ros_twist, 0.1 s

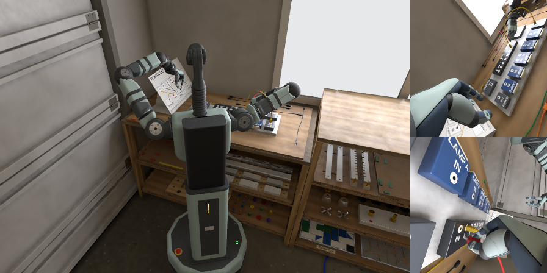R 489 -407 101, 68 10 -73, -13 99 1, 0, tips 14 31 104, 13 50 105, 6 38 52, -9 36 46. L 481 65 308, -1 0 -100, -71 70 0, 13, tips 13 -21 104, 13 -57 105, 5 -37 62, -9 -34 55. Base. Camera -1030 117 996, 81 -10 -58, -15 -99 -3

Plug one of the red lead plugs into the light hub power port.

right_twist: {linear: {x: -0.025, y: 0.034, z: -0.022}, angular: {x: 0.00, y: 0.00, z: 0.00}}
right_gripper: {position: 0.000}
right_thumb: {thumb_x: 0.000, thumb_y: 0.000, thumb_z: 0.000}
right_index: {index_x: 0.000, index_y: 0.000, index_z: 0.000}
right_middle: {middle_x: 0.000, middle_y: 0.000, middle_z: 0.000}
right_ring: {ring_x: 0.000, ring_y: 0.000, ring_z: 0.000}
left_twist: {linear: {x: 0.000, y: 0.000, z: 0.000}, angular: {x: 0.00, y: 0.00, z: 0.00}}
left_gripper: {position: 0.013}
left_thumb: {thumb_x: 0.000, thumb_y: 0.000, thumb_z: 0.000}
left_index: {index_x: 0.000, index_y: 0.000, index_z: 0.000}
left_middle: {middle_x: 0.000, middle_y: 0.000, middle_z: 0.000}
left_ring: {ring_x: 0.000, ring_y: 0.000, ring_z: 0.000}
cmd_vel: {linear: {x: 0.000, y: 0.000}, angular: {z: 0.00}}
